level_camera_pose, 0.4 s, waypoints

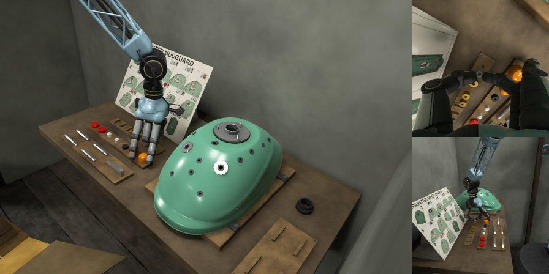R -140 597 815, -2 100 -5, -28 -5 -96, 9, tips 0 -19 158, 30 102 174, 0 14 160, -30 101 174. Base. Camera 626, 4 57 82, 100 -7 0
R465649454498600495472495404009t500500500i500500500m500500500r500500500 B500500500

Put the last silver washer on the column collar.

R466645454499600495474495403000t500504498i500506496m500494496r500494503
